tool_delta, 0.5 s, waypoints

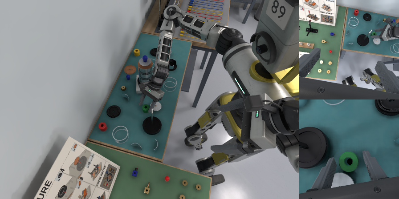R -25 831 494, -35 85 -40, -76 0 65, 54. L 181 441 199, -56 80 21, 35 0 94, 110. Base. Camera 867, 0 84 54, 100 1 0

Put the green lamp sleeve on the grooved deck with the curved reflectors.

R500500500500500500471 L499500500500500500500 B500500500
